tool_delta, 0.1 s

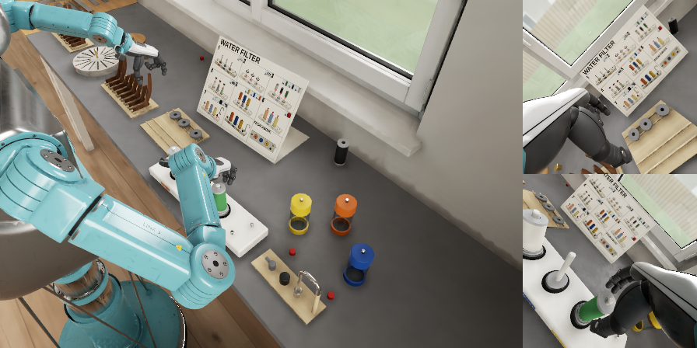R -119 810 705, -2 100 0, 58 1 81, 63, tips 15 8 124, 24 86 125, 6 86 126. L -364 714 1113, 0 100 0, -77 0 -64, 50, tips 15 -2 124, 15 -90 125, 6 -44 74. Base. Camera 948, 0 73 68, 100 0 0

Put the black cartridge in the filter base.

R498500461500501502501t500500500i500501500m500501500 L500500500500500500501i500500500m500500500 B500500500
